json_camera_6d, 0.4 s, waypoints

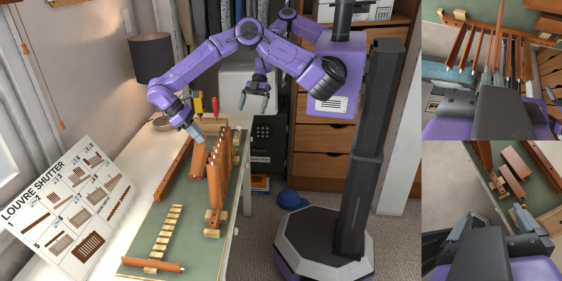R 181 -139 1286, -26 96 -7, -85 -20 49, 94. L -34 -9 1006, 63 72 28, 21 -50 84, 8. Base. Camera 746, -9 -86 -50
{"right": {"position": [0.181, -0.139, 1.286], "rotation": [-0.457, -0.189, -0.869, -0.850, -0.195, 0.489], "gripper": 0.094}, "left": {"position": [-0.034, -0.009, 1.006], "rotation": [-0.749, 0.471, 0.466, 0.205, -0.504, 0.839], "gripper": 0.008}, "base": [0.000, 0.000, 0.000]}

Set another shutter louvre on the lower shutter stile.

{"right": {"position": [0.181, -0.139, 1.286], "rotation": [-0.456, -0.190, -0.869, -0.850, -0.196, 0.489], "gripper": 0.094}, "left": {"position": [0.017, -0.086, 1.141], "rotation": [-0.572, 0.632, 0.523, 0.203, -0.509, 0.836], "gripper": 0.000}, "base": [0.000, 0.000, 0.001]}
